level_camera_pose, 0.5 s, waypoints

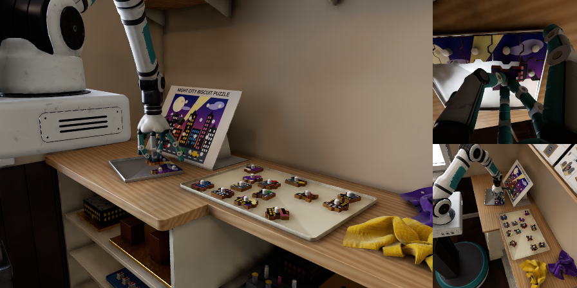R -211 321 1157, 0 100 0, -48 0 -88, 7, tips 0 -11 145, 89 -29 145, 6 9 145, -7 10 146, -89 -29 145. Base. Camera 371, 0 23 97, 100 0 0
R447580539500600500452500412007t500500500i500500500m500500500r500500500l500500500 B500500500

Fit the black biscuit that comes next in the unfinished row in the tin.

R447582539500600500452500412000t500510495m495494496r505492495
